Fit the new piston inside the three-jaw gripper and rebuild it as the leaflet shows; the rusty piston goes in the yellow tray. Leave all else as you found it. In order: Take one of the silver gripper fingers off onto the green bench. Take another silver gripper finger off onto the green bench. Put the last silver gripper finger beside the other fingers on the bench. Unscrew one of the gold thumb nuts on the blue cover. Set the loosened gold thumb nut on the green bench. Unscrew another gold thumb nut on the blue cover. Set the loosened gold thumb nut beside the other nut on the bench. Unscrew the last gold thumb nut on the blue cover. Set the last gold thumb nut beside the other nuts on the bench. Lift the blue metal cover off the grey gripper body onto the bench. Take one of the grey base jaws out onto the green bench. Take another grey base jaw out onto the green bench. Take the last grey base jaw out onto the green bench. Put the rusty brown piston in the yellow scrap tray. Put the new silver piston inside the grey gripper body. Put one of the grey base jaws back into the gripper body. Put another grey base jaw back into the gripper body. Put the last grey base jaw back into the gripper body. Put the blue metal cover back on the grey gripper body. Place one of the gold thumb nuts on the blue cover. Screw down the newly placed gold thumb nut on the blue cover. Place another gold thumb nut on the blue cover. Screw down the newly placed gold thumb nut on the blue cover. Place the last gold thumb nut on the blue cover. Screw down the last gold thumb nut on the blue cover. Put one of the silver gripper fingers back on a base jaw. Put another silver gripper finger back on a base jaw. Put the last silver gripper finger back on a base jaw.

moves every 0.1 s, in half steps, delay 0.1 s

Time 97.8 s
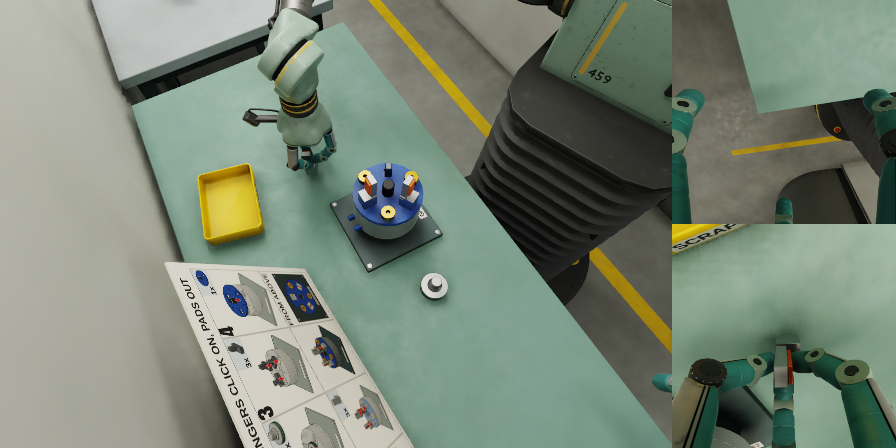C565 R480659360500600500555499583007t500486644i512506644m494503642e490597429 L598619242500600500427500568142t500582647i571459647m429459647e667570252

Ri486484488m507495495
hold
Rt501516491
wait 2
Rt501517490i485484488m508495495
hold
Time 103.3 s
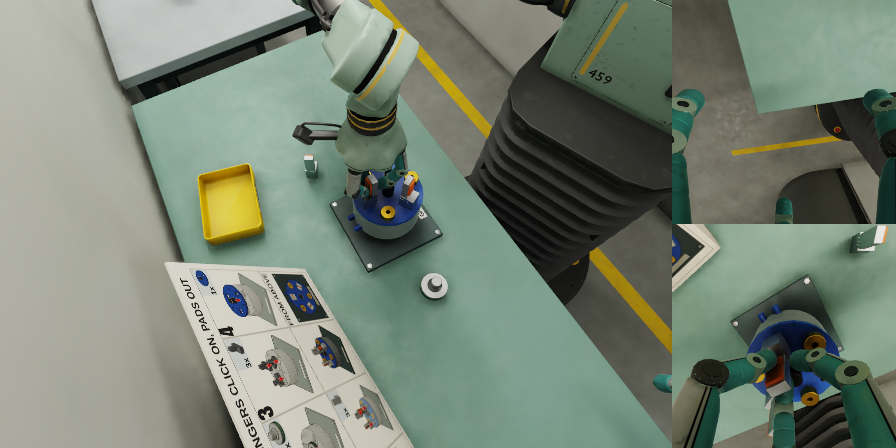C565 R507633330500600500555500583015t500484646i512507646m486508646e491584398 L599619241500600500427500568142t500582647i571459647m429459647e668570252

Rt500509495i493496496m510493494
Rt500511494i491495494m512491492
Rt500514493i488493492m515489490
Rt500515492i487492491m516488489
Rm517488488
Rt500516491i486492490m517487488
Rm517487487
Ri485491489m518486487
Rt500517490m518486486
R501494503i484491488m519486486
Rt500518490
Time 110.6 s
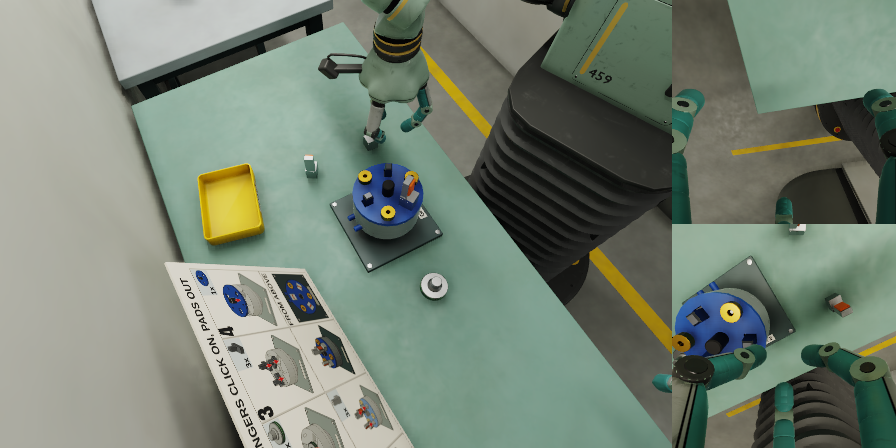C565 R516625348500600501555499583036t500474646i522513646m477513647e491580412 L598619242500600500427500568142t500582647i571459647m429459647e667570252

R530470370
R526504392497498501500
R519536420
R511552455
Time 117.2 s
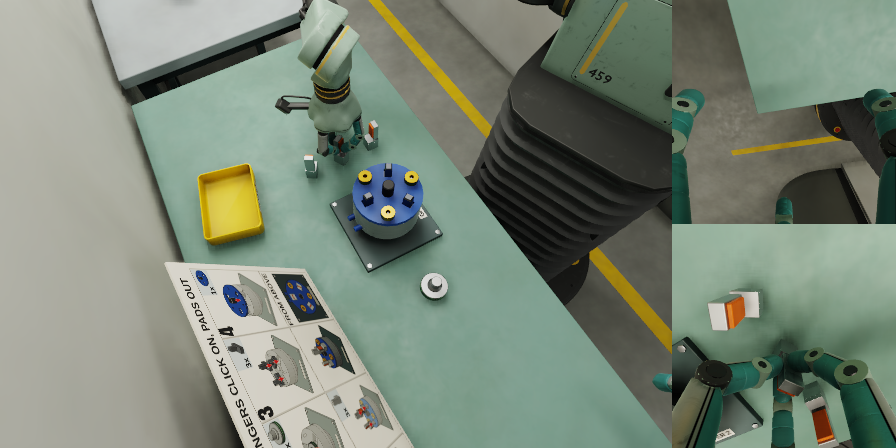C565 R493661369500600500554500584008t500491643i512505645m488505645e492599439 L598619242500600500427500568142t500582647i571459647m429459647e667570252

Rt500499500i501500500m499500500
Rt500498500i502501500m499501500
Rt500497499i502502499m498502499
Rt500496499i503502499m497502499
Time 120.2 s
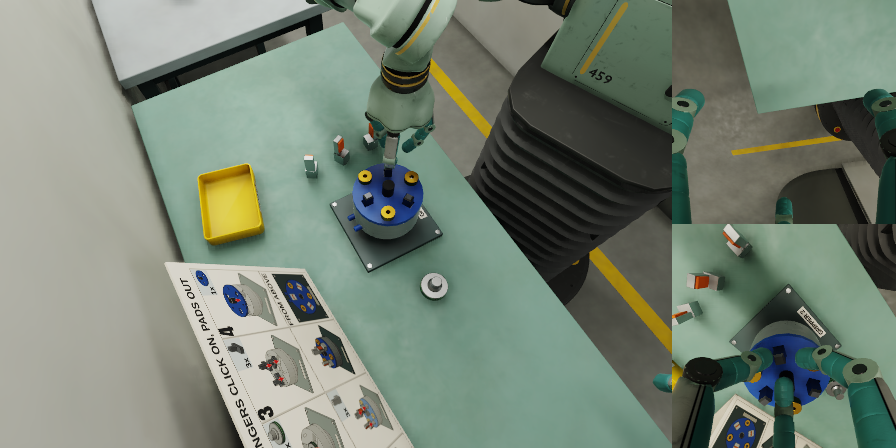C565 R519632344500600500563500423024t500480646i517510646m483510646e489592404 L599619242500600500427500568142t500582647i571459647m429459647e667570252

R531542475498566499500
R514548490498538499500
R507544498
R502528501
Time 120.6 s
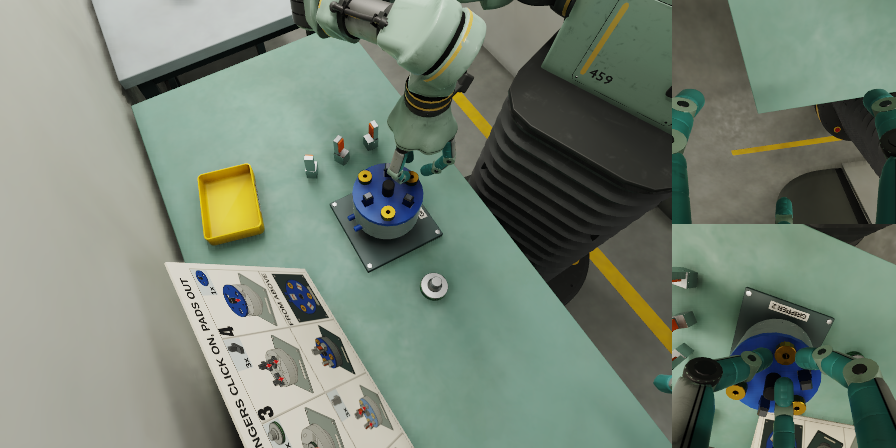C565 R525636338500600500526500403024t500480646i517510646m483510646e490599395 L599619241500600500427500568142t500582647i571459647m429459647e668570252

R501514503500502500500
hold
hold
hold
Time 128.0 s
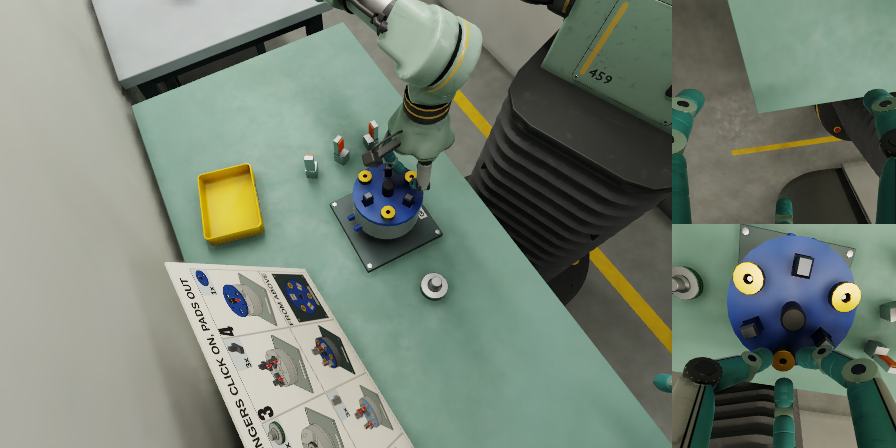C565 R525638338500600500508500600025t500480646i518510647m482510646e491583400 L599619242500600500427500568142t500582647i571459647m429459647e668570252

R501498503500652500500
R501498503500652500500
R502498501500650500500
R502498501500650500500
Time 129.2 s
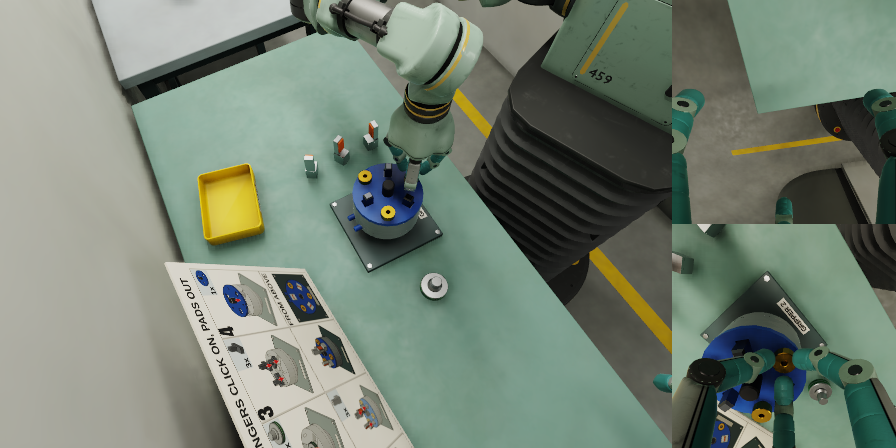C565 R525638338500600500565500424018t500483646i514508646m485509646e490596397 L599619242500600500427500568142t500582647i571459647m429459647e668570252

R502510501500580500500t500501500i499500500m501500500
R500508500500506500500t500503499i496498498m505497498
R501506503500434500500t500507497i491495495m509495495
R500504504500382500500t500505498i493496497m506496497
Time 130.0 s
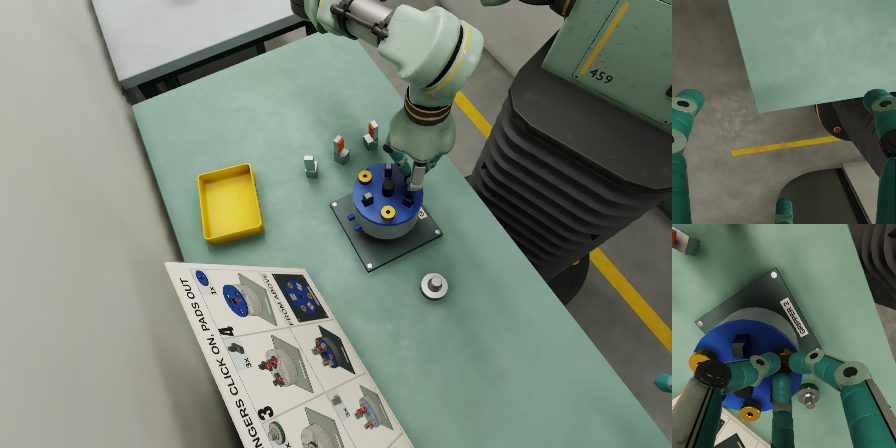C565 R525639338500600499588500452010t500488645i511507645m487505645e490595397 L599619242500600500427500568142t500582647i571459647m429459647e668570252

R499504504500342500500t500506497i490493494m512495494
R499504504500342500500
R499504504500342500500
R499504502502342501500
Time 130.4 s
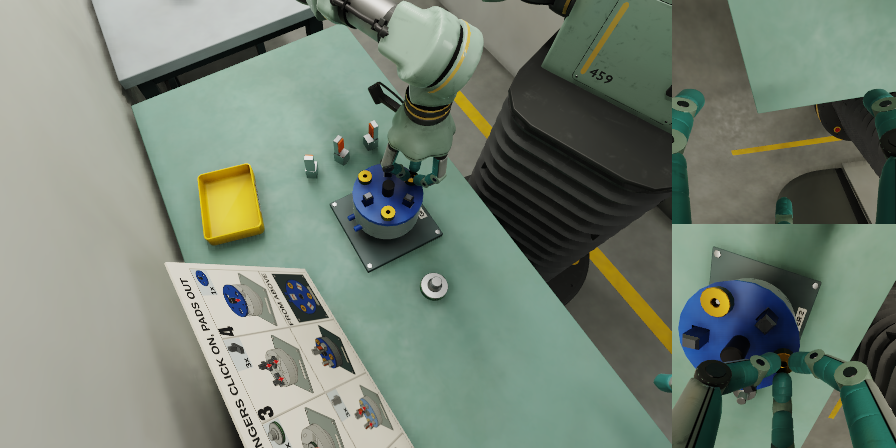C565 R525639338500600499594501533010t500488645i511507646m487505645e490589398 L599619242500600500427500568142t500582647i571459647m429459647e667570252

R499504502502344501500
R499504502502344501500
R501504503500342500500
R501504503500342500500
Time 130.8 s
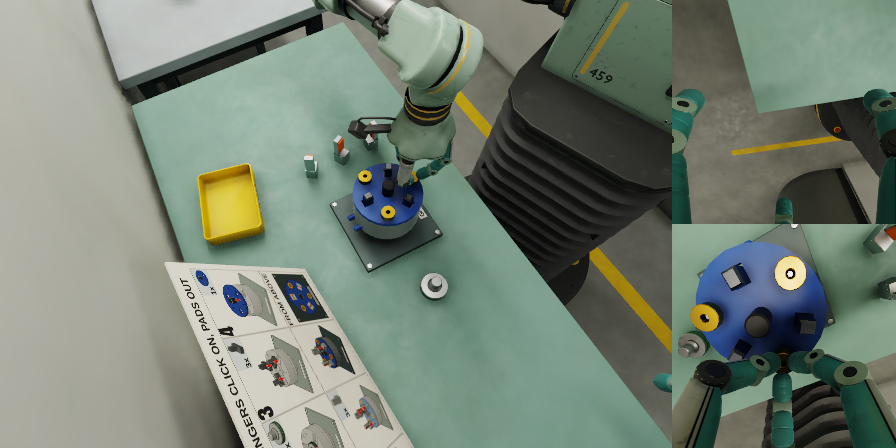C565 R525639338500600500539500592010t500488645i511507646m488505645e491585399 L599619242500600500427500568142t500582647i571459647m429459647e667570252

R501504503500342500500
R501504503500342500500
R501504503500342500500
R501504503500342500500
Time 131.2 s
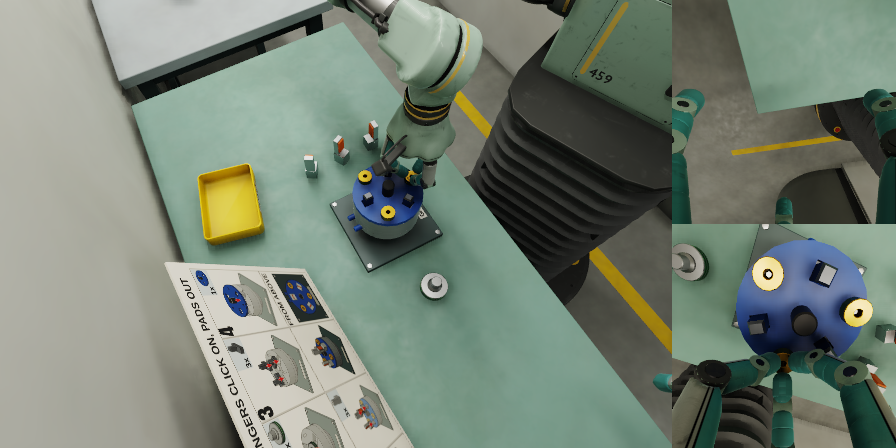C565 R525639338500600500458500591010t500488645i511507646m488505645e492581400 L599619242500600500427500568142t500582647i571459647m429459647e667570252

R503504503502342501500
R503504503502342501500
R503504503502342501500
R503504503501342498500
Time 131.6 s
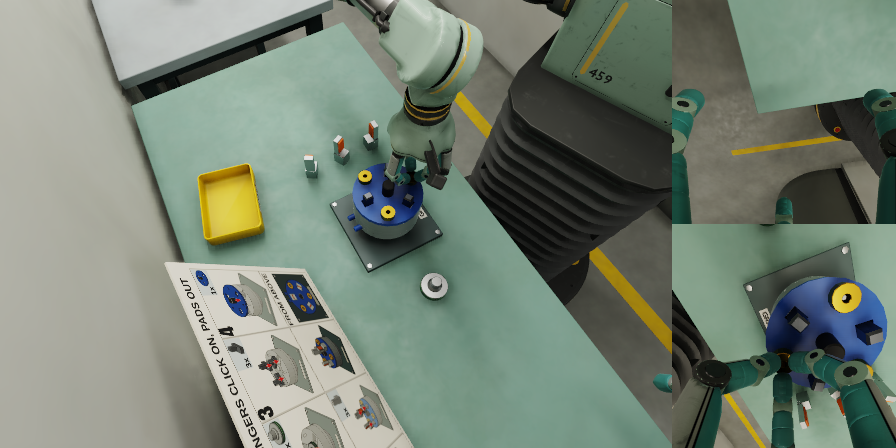C565 R525639338499600500402499520010t500488645i511507646m488506645e493576400 L599619242500600500427500568142t500582647i571459647m429459647e667570252

R502504505501342498500
R502504505501342498500
R502504505500342500500
R502504505502342501500
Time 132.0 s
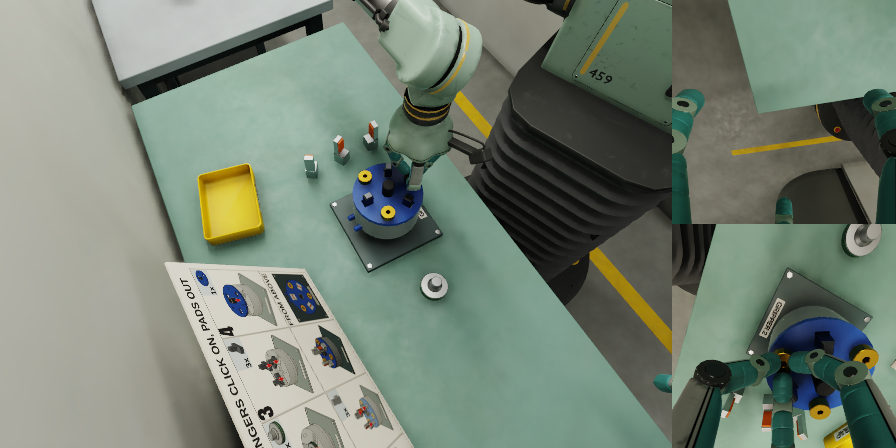C565 R525639337500600499414500450010t500488645i511507646m488506645e493574401 L599619241500600500427500568142t500582647i571459647m429459647e668570252

R502504505502350501500
R502504505502390501500
R500504504501434498500
hold
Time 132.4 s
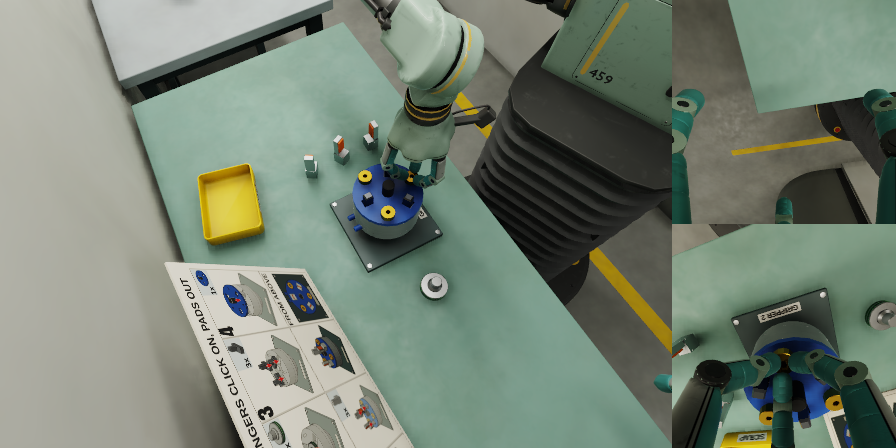C565 R525639337499600499468499405010t500488645i511507646m488505645e494572400 L599619241500600500427500568142t500582647i571459647m429459647e668570252

hold
hold
hold
R500500506502514501500
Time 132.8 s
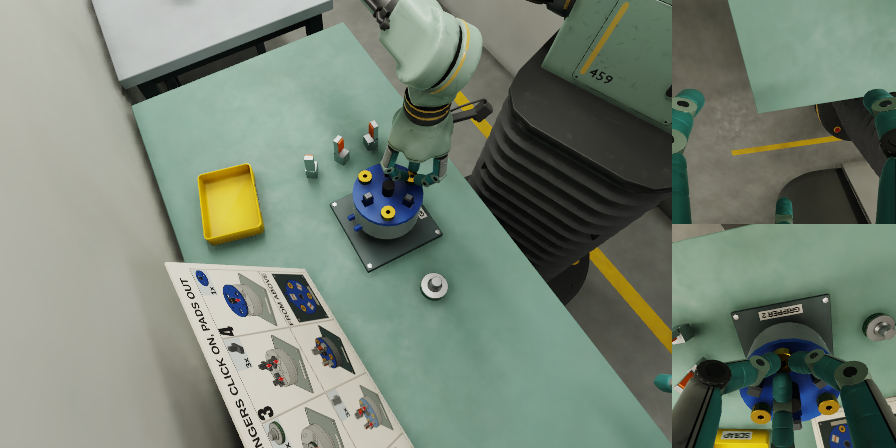C565 R525639337500600499476499403010t500488645i511507646m488505645e494572401 L599619241500600500427500568142t500582647i571459647m429459647e668570252

R500494506502532501500t500503498i493496496m508497496
R502494505500570500500t500497500i501500499m500501499
R502494505500604500500t500492502i505503501m495504501
R502494505500628500500t500491502i506504501m493503501
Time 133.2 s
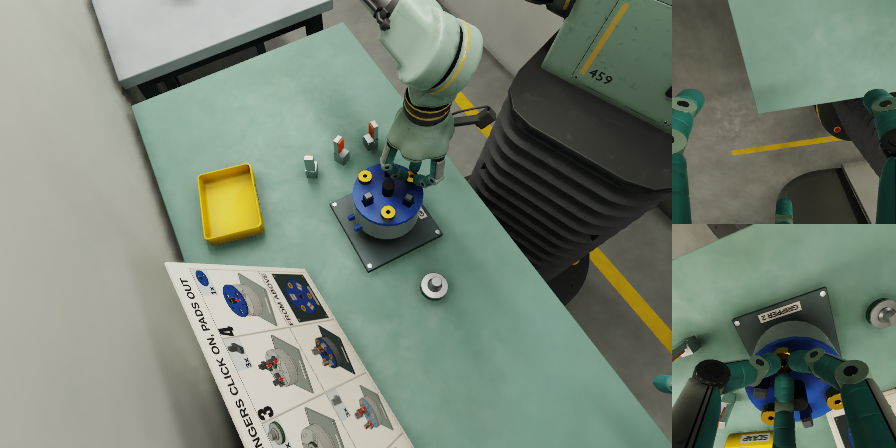C565 R525639338500600500456500410011t500487644i512506645m488507645e494572401 L599619241500600500427500568142t500582647i571459647m429459647e668570252

R500496504500640500500m494503502
R499498502500646500500m497501501
R500498500500648500500i501501500
R502498501500648500500
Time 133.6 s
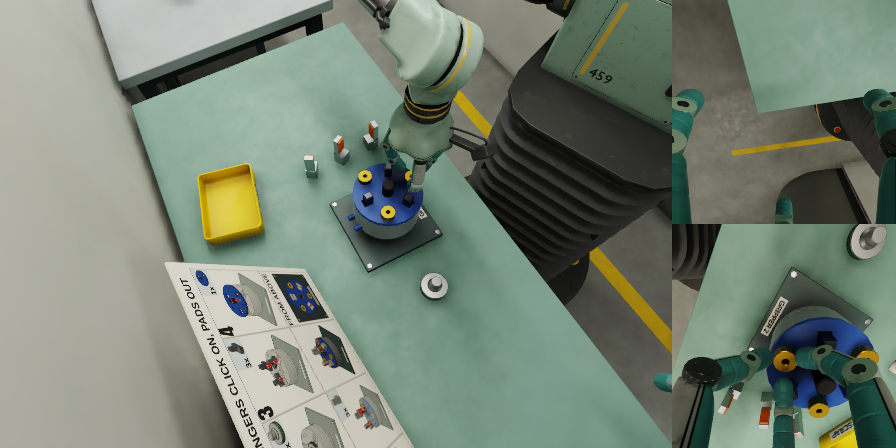C565 R525638338500600500407500464025t500479646i518510647m482510647e493574401 L599619242500600500427500568142t500582647i571459647m429459647e668570252

R501498503498648499500
R501498503498648499500
R501498503500648500500
R501498503500648500500e498514495
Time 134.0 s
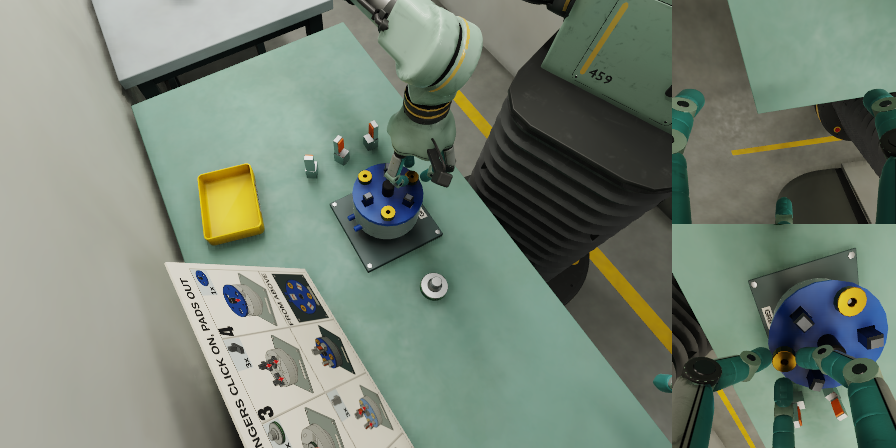C565 R525639338500600500409500542025t500479646i518510646m482510647e492577400 L599619242500600500427500568142t500582647i571459647m429459647e668570252

R501498503500646500500
R501498503500646500500
R501498503500646500500
R501498503500648500500
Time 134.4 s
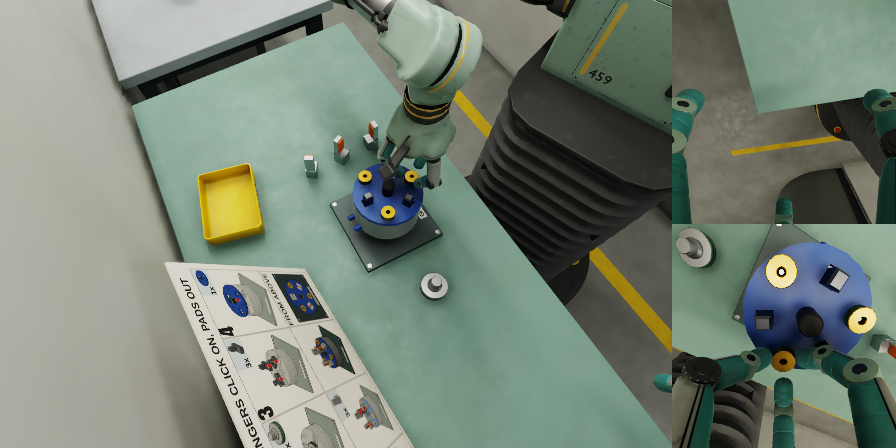C565 R525638338500600500475500597025t500479646i518510646m482510647e492580400 L599619242500600500427500568142t500582647i571459647m429459647e668570252

R501498503500648500500
R501498503500648500500
R502498501500648500500
R501498503500648500500
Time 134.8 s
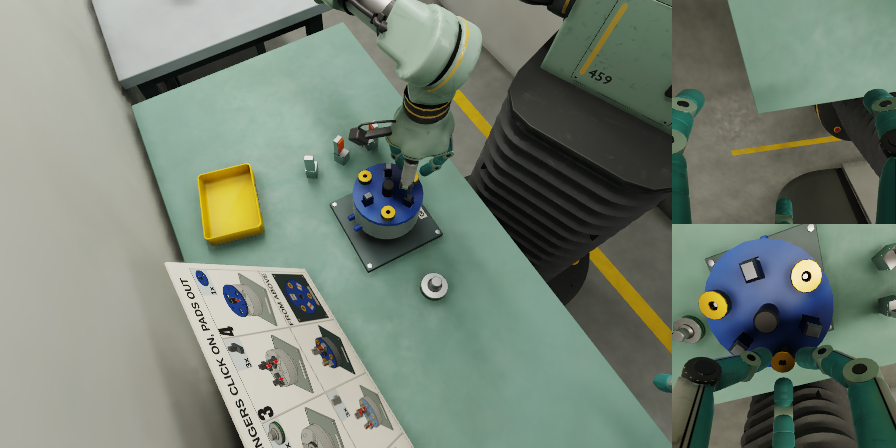C565 R525639338500600500552500585025t500479646i518510646m482510647e491584400 L599619242500600500427500568142t500582647i571459647m429459647e668570252

R502498501500648500500
R502498501500648500500
R501498503500648500500
R501498503500648500500
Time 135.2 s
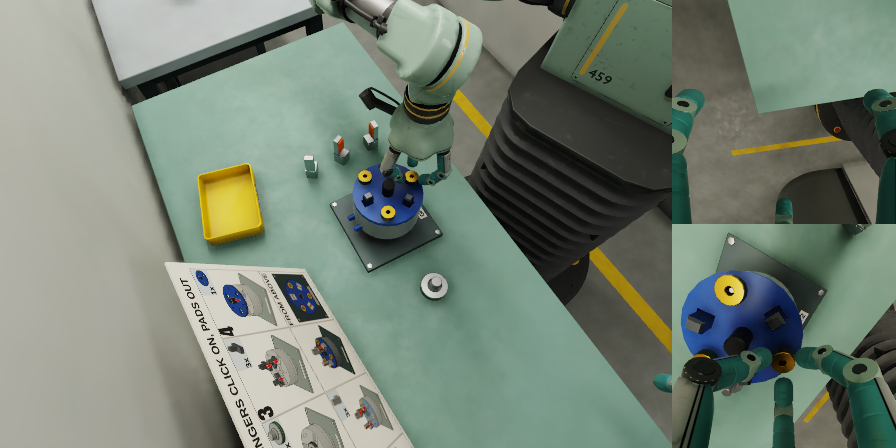C565 R525639338500600500597500522025t500479646i518510646m482510647e490588399 L599619242500600500427500568142t500582647i571459647m429459647e668570252

R501498503500646500500
R501498503500646500500
R501498503500646500500t500504500i497498500m504498500
R501498503500648500500t500505500i496498500m505498500
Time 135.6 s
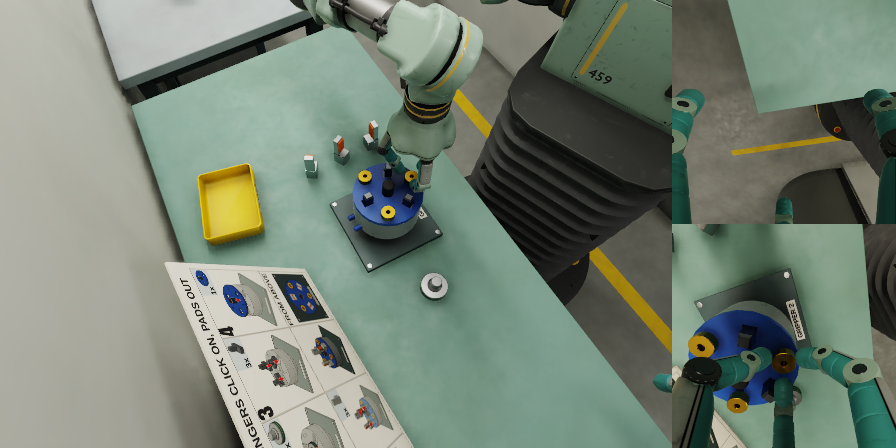C565 R525639338500600500589500455025t500479646i518510646m482510647e490591398 L599619242500600500427500568142t500582647i571459647m429459647e668570252

R502498501500644500500i496498500m505498500
R502504501500618500500t500505500i496498500m505498500
R502508501500580500500t500501500i499500500m501499500
R501508503500504500500t500504499i495497498m505497498
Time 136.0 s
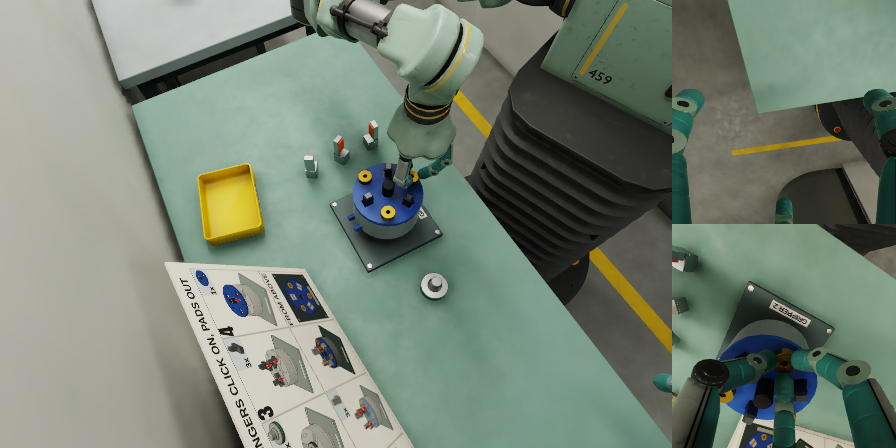C565 R525639338500600500537500407014t500485646i513508647m488508647e490596396 L599619242500600500427500568142t500582647i571459647m429459647e668570252

R500506504500434500500t500507497i491494495m509494495
R500504504500382500500t500508496i490494494m510493494
R500506504502356501500t500506497i491494495m510494495
R500506504502346501500t500506497i490493494m511494494
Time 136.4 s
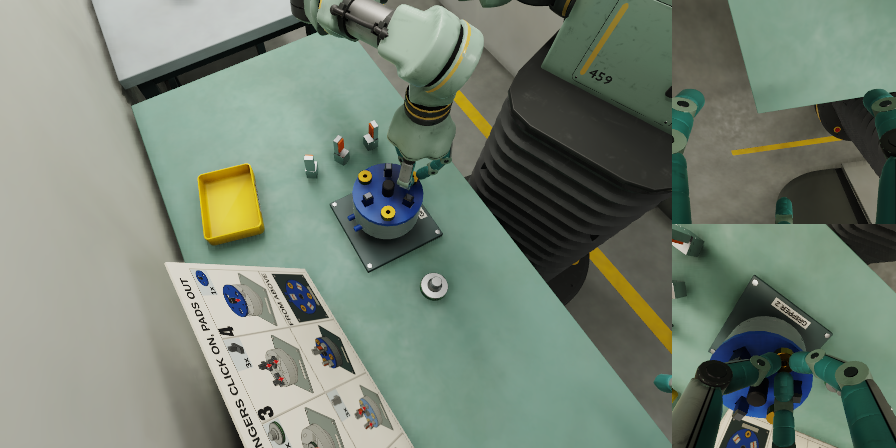C565 R525639337500600499562500422010t500488645i511507646m489506646e490596397 L599619241500600500427500568142t500582647i571459647m429459647e668570252

R500504504503344499500t500507497i489493494m512493494
R500504504503342499500
R499504504503342499500
R499506504500342500500
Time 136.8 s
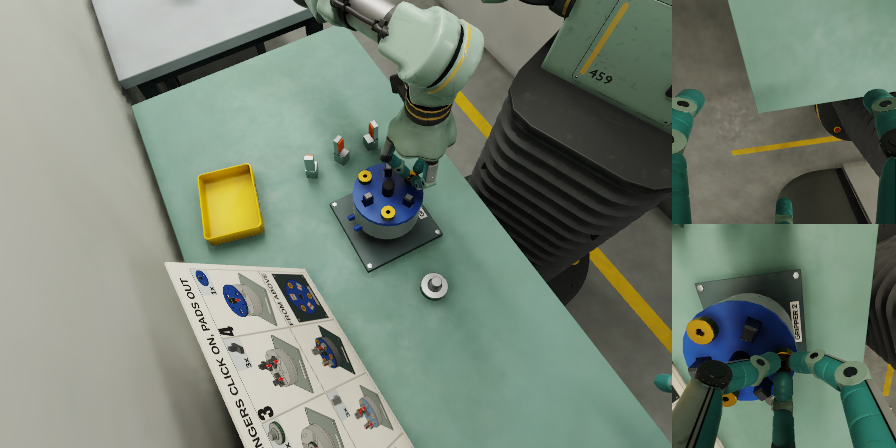C565 R525639338500600500600500492010t500488645i511507646m489506646e490590398 L599619242500600500427500568142t500582647i571459647m429459647e667570252

R499506504500342500500
R499506504500342500500
R499506504500342500500
R499506504500344500500
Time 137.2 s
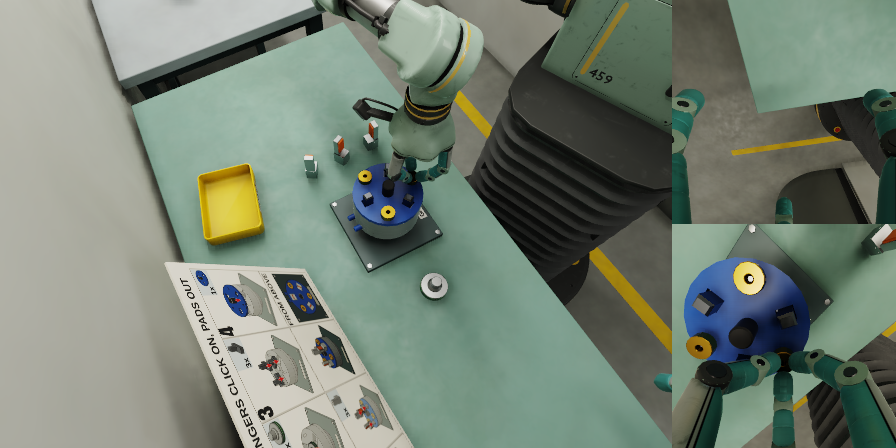C565 R525639338500600500573500569009t500488646i511507646m489506646e491586399 L599619242500600500427500568142t500582647i571459647m429459647e667570252

R499506504500344500500
R499506502500342500500
R501506503500342500500
R501506503500342500500
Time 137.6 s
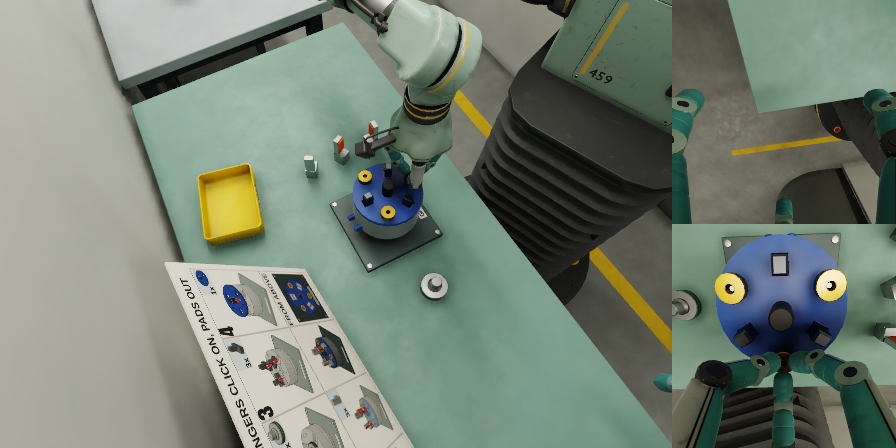C565 R525639338500600500498500600009t500488646i511507646m489506646e491582400 L599619242500600500427500568142t500582647i571459647m429459647e667570252

R501506503499342502500
R501506503499342502500
R501506503500342500500
R501506503502342501500
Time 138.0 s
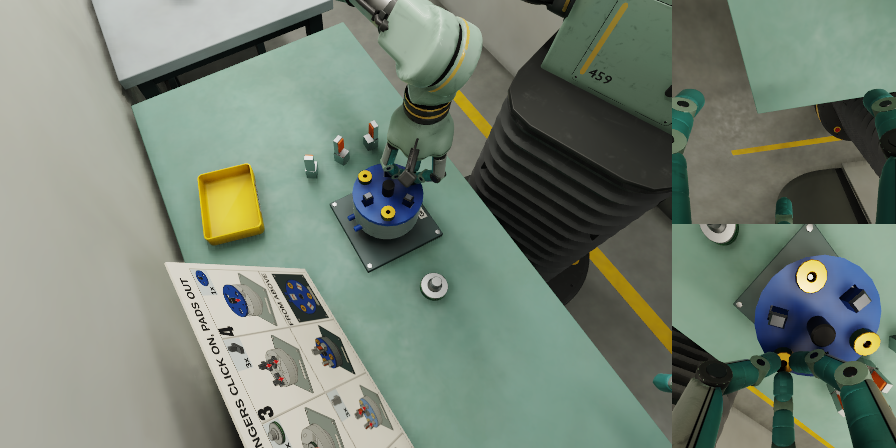C565 R525639338500600499425500566009t500488646i511507646m489506646e492578400 L599619242500600500427500568142t500582647i571459647m429459647e667570252

R501506503502342501500
R503506503500342500500
R503506503500342500500
R503506503500342500500
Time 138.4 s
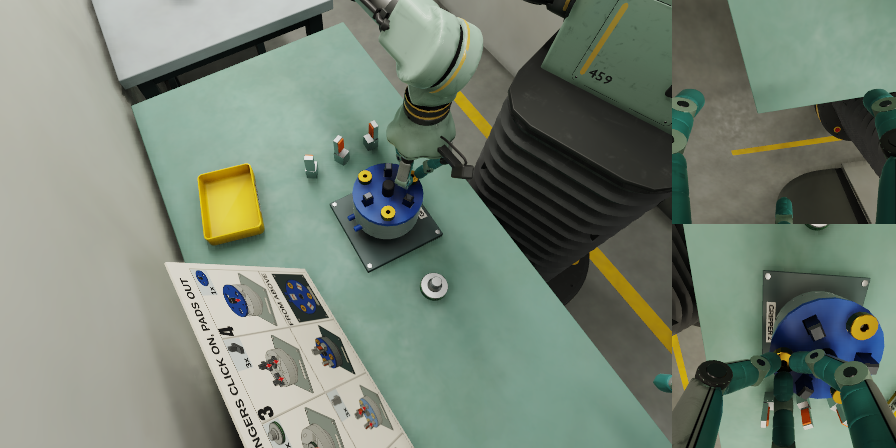C565 R525639338500600500401500489009t500488645i511507646m489506646e493575400 L599619242500600500427500568142t500582647i571459647m429459647e667570252

R503506503500342500500
R502506505502342501500
R502506505503350499500
R502506505503388499500
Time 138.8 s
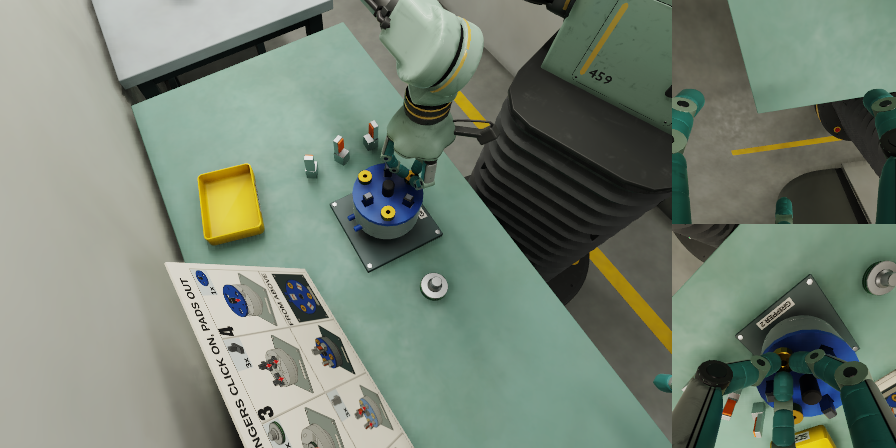C565 R525639337499600499441499419009t500488645i511507646m489506646e494572401 L599619242500600500427500568142t500582647i571459647m429459647e667570252

R502506505501434498500
hold
hold
hold
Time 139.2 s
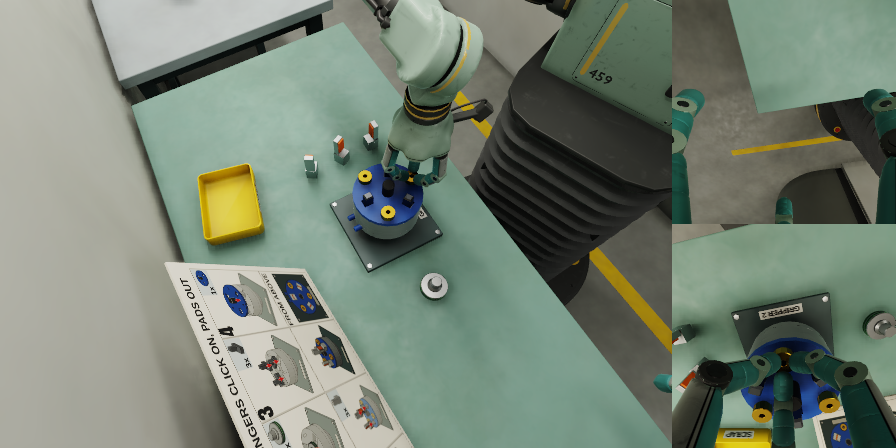C565 R525639337500600499475499403009t500488645i511507646m489506646e494571401 L599619242500600500427500568142t500582647i571459647m429459647e667570252

hold
R502500505503512499500
R502496505503532499500t500503498i493495496m508496496
R502496505501568498500t500497500i500499499m500501499
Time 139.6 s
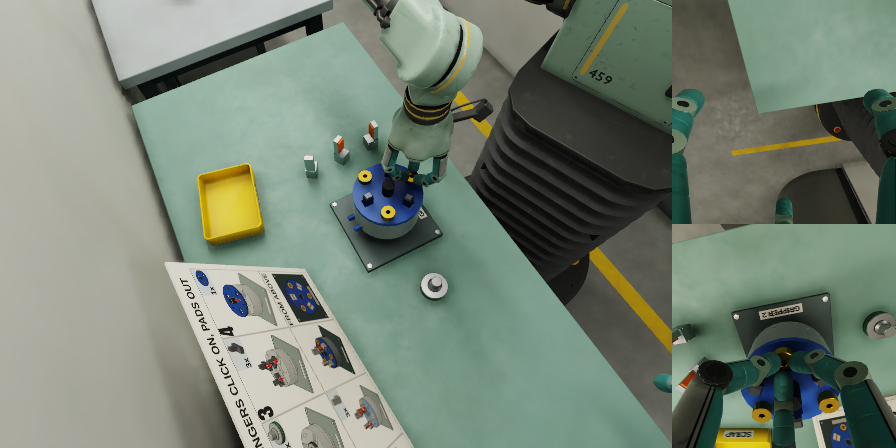C565 R525639337500600500473500404009t500488646i511507646m489506646e494571401 L599619241500600500427500568142t500582647i571459647m429459647e667570252

R502496505500604500500t500492501i505503500m494504500
R502496505500628500500t500491502i506504501m493504501
R500496504500642500500t500494501i506504501m493503501
R501498503500646500500i503501501m497501501
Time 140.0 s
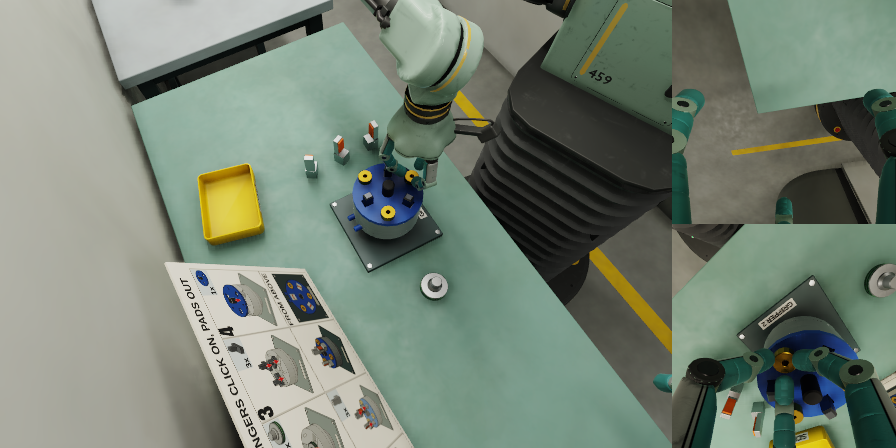C565 R525638338500600500421500438023t500480647i516510646m483510646e494573401 L599619242500600500427500568142t500582647i571459647m429459647e668570252

R499498502500646500500i501500500
R502498501500646500500
R501498503500648500500e497512497
R501498503500648500500
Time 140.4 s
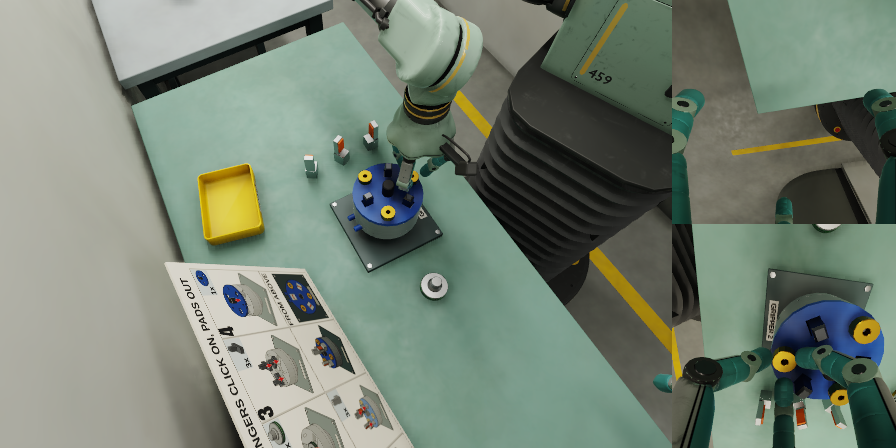C565 R525638338500600500401500512025t500480646i517510647m482510647e493575400 L599619241500600500427500568142t500582647i571459647m429459647e668570252

R501498503499648502500
R501498503499648502500
R501498503500648500500
R501498503498648499500
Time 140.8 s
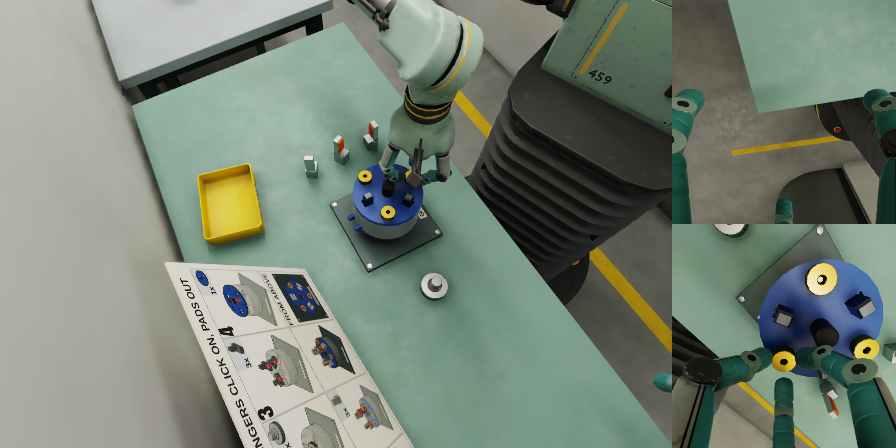C565 R525638338500600500432500573025t500480646i517510646m482510647e493577400 L599619242500600500427500568142t500582647i571459647m429459647e668570252

R499496502498648499500
R501498503500646500500
R502498501500646500500
R502498501500646500500
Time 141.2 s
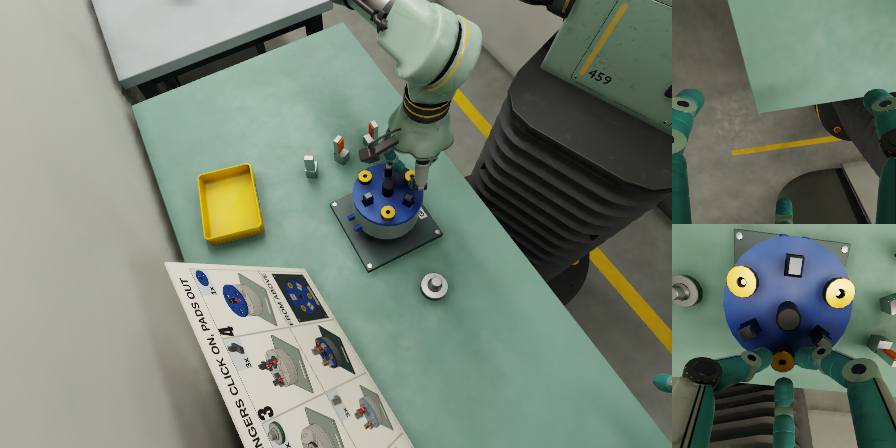C565 R525638338500600500514500599025t500480646i517510646m482510647e492581400 L599619242500600500427500568142t500582647i571459647m429459647e668570252

R502498501500648500500
R501498503500648500500
R501498503500648500500
R501498503500648500500
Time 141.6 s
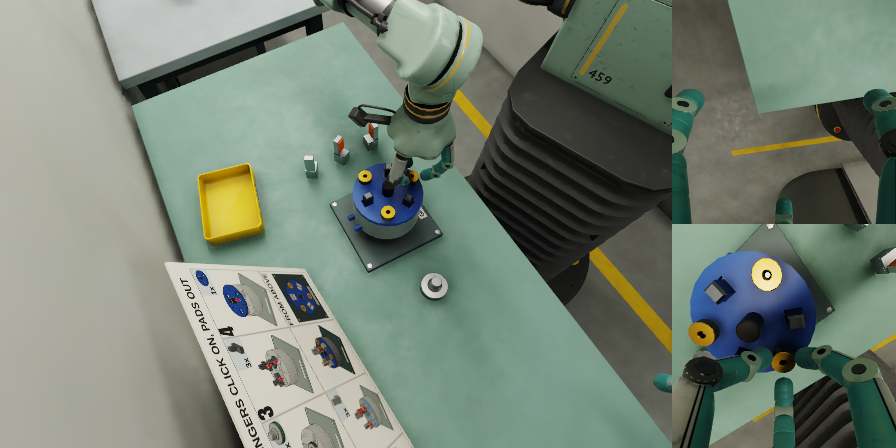C565 R525638338500600500574500567025t500480646i517510646m482510647e491584399 L599619242500600500427500568142t500582647i571459647m429459647e668570252

R501498503500648500500
R501498503500648500500
R501498503500648500500
R501498503500646500500
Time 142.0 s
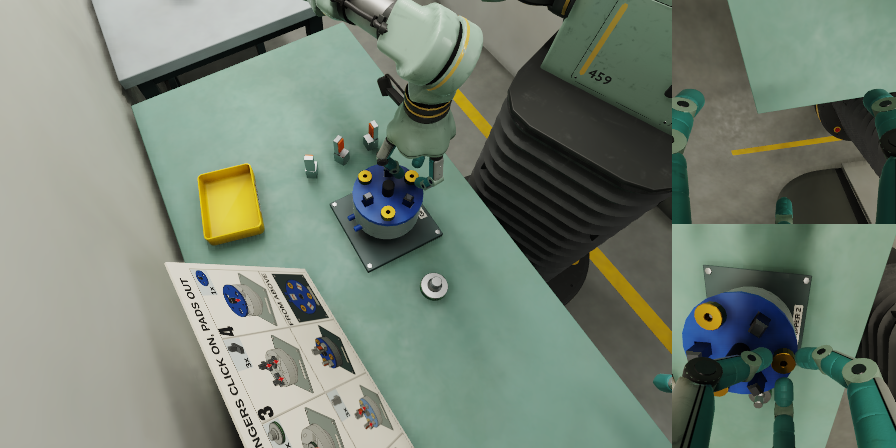C565 R525638338500600500599500483025t500480646i517510646m482510647e490589398 L599619242500600500427500568142t500582647i571459647m429459647e668570252

R502498501500646500500t500504500i497498500m504498500
R502498501500646500500t500505500i496498500m505497500
R502500501500642500500t500505500i496498500m505497500
R501504503500618500500t500505500i496498500m505497499
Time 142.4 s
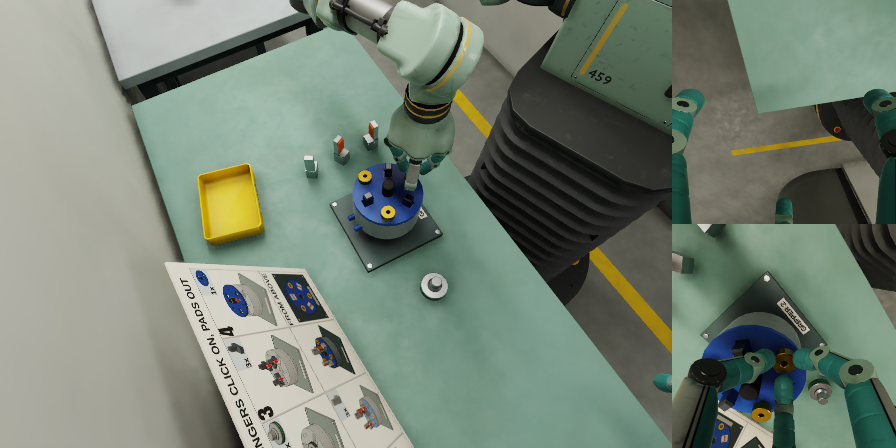C565 R525638338500600500566500425018t500483647i515509647m486508647e490593397 L599619242500600500427500568142t500582647i571459647m429459647e668570252

R501508503500580500500t500502499i497498499m504498498
R501506503500506500500t500505498i493496497m508495496
R500506504500434500500t500508496i488494494m512492494
R500506504500382500500t500509496i487494493m513492493
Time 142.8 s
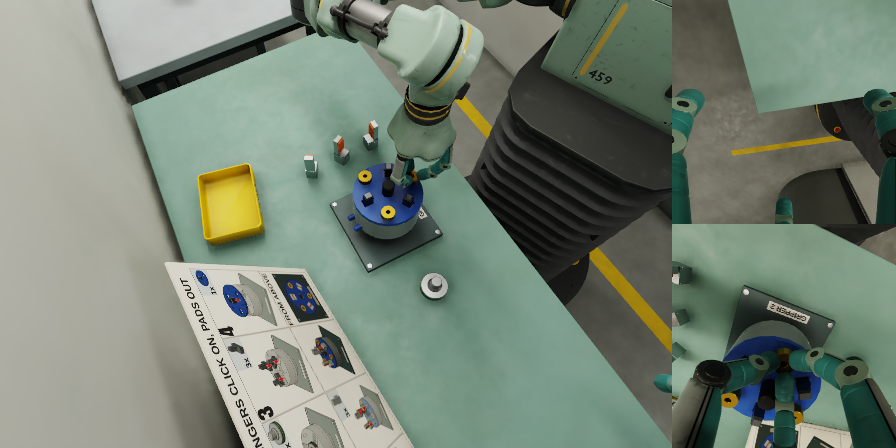C565 R525639337500600500535500406010t500488645i512506646m488507646e490596396 L599619241500600500427500568142t500582647i571459647m429459647e668570252

R500506504500356500500
R500506504502348501500
R500506504502344501500
R499506504502342501500
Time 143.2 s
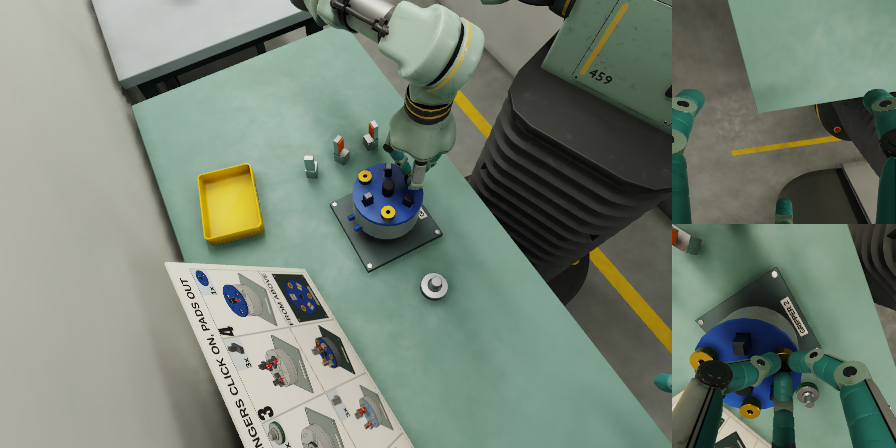C565 R525639338499600499588500453010t500488645i511506646m488506646e490592398 L599619242500600500427500568142t500582647i571459647m429459647e667570252

R499506504503342499500
R499506504503342499500
R499506504500342500500
R499506504500342500500
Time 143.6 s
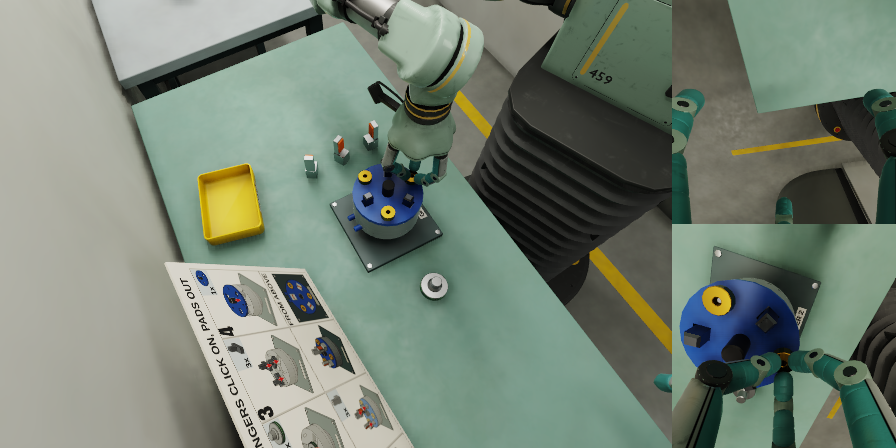C565 R525639338500600500594500534010t500488645i512506646m488506646e491587399 L599619242500600500427500568142t500582647i571459647m429459647e667570252

R500506504500342500500
R501506503500342500500
R501506503500342500500
R501506503500342500500
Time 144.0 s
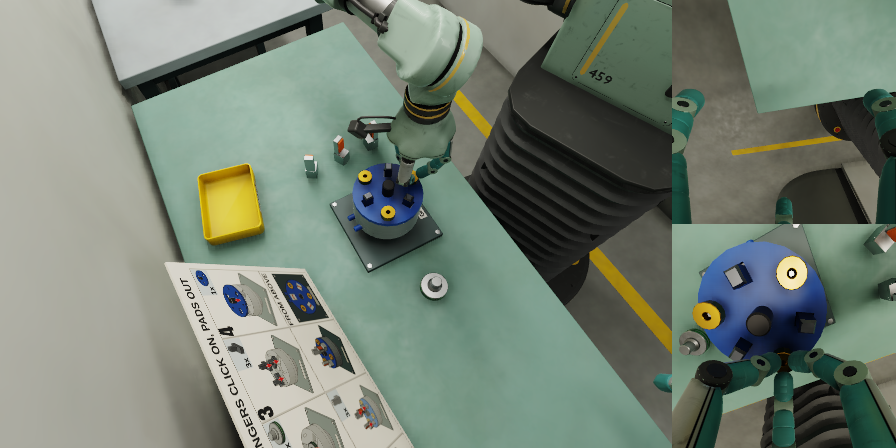C565 R525639338500600500538500592010t500488645i512506646m489506646e491583400 L599619242500600500427500568142t500582647i571459647m429459647e667570252

R501506503500342500500
R501506503500342500500
R501506503500342500500
R501506503500342500500
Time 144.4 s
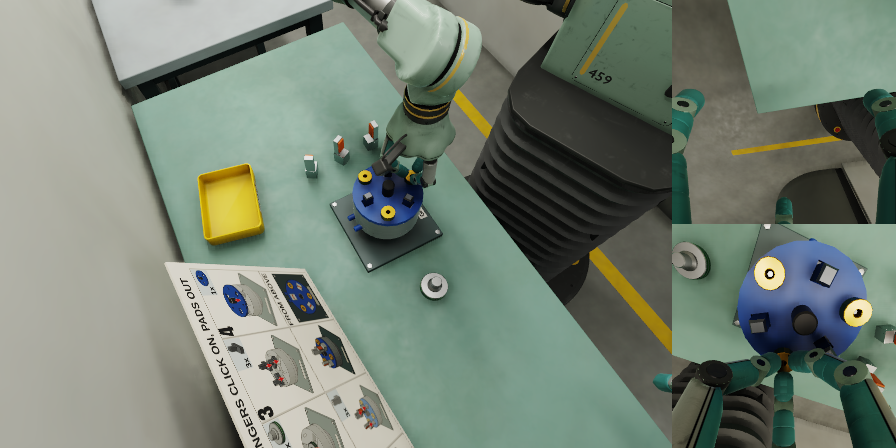C565 R525639338500600500457500590010t500488645i512506646m489506646e492579400 L599619242500600500427500568142t500582647i571459647m429459647e667570252

R503506503500342500500
R503506503500342500500
R503506503500342500500
R503506503500342500500
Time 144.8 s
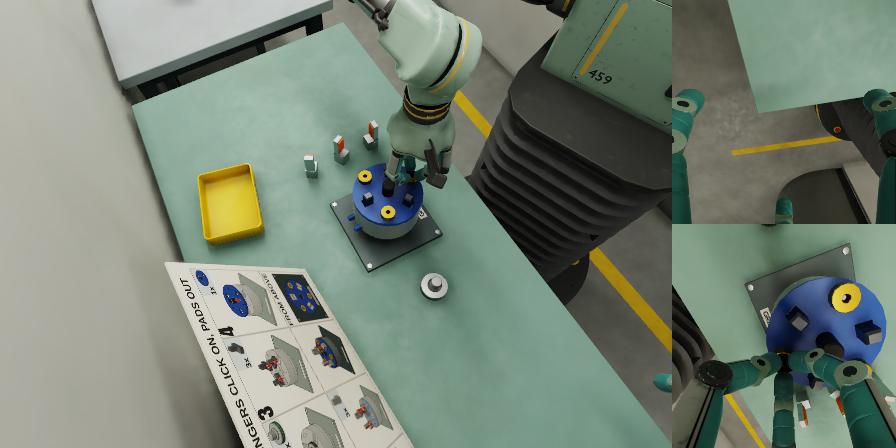C565 R525639338500600500404500529010t500488645i512506646m489506646e493576400 L599619242500600500427500568142t500582647i571459647m429459647e667570252

R502506505500342500500
R502506505500342500500
R502506505500342500500
R502506505502344501500
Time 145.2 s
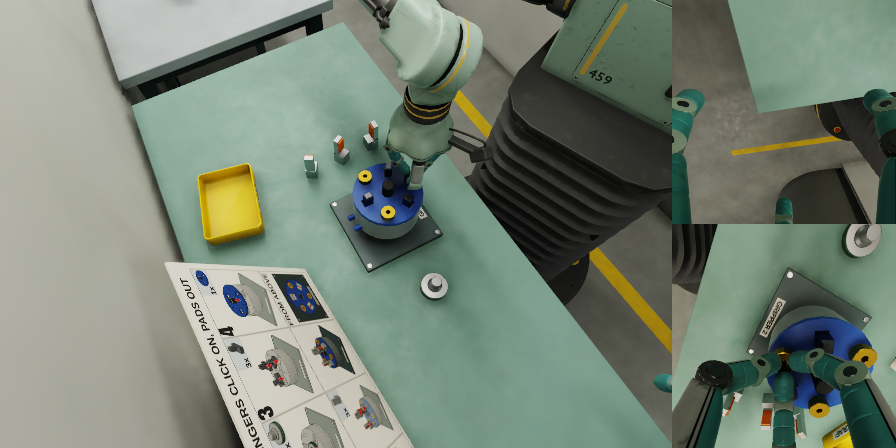C565 R525639338500600499414499449010t500489645i512507646m489507646e494573401 L599619241500600500427500568142t500582647i571459647m429459647e667570252

R502506505502350501500
R502506505502388501500
hold
R500506504501470498500
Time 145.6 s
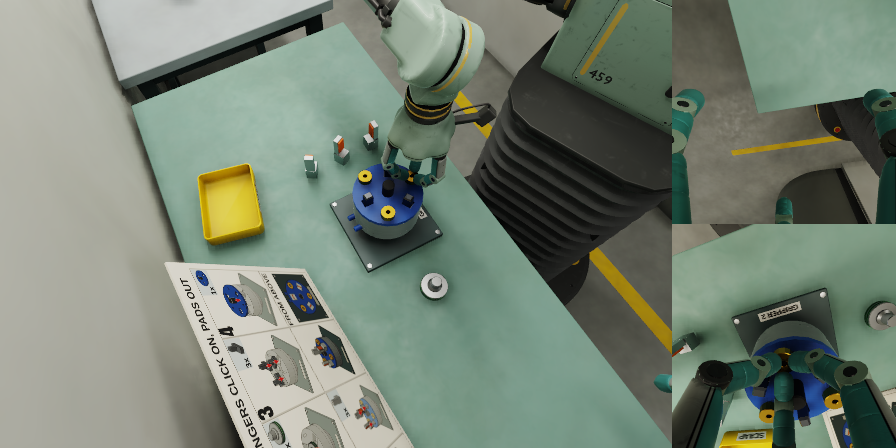C565 R525638337499600499472499404009t500489645i512507646m488506646e495571401 L599619241500600500427500568142t500582647i571459647m429459647e667570252

hold
hold
hold
R500500504501512498500
